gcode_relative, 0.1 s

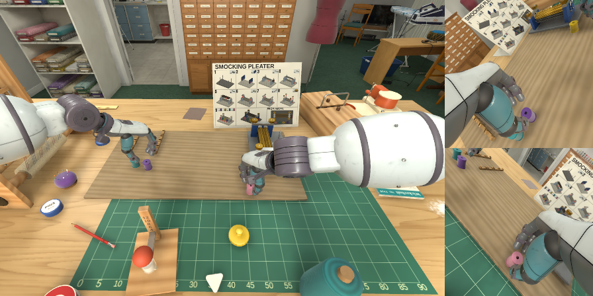R 615 -98 53, 1 0 -100, 94 34 0, 34, tips 21 30 153, 34 85 155, 9 85 154. L 726 290 84, 1 0 -100, -77 64 0, 34, tips 22 -31 153, 33 -85 155, 9 -85 154. Base. Head 0 41. Camera 193 0 584, 75 0 -66, 0 -100 0

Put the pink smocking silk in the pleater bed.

T1 G91 G1 X0.0 Y0.0 Z0.0 A0.0 B0.0 C0.0 S34.9
